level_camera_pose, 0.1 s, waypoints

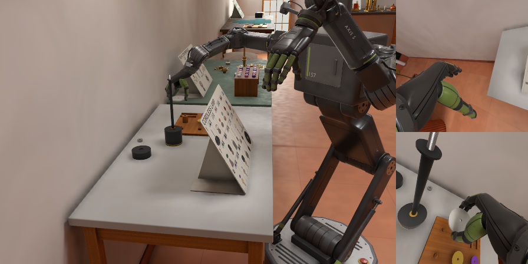R -108 531 1639, 0 100 0, -94 0 33, 59, tips 15 10 125, 24 84 126, 7 84 125, -10 42 56, -22 42 51. L 212 272 950, 0 100 0, 82 0 57, 96, tips 15 12 123, 21 -106 124, 4 -106 125, -13 -107 122, -28 -104 102. Base. Camera 708, -1 40 92, 100 3 0
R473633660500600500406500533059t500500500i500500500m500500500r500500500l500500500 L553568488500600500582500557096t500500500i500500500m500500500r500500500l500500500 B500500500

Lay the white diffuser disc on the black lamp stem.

R470608657500600500403500525044t501517498i499493499m500490498
